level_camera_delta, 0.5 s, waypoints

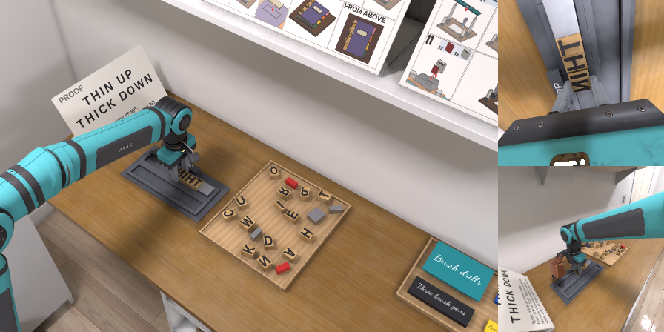R -195 1107 961, 0 100 0, -59 0 -81, 33. Base. Camera 1137, 0 75 67, 100 -1 0

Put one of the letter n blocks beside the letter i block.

R503500497500500500495 B500500500
